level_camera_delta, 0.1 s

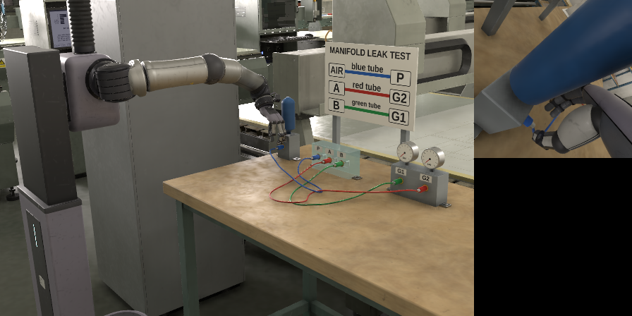R 113 494 1856, -3 100 -3, 52 -1 -86, 30, tips 13 18 104, 20 61 105, 5 61 105, -8 34 55. Base. Camera 569, -1 29 96, 100 4 0

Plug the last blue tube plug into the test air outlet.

R464469472500500500499t500500500i499500500m500500500r500500500 B500500500
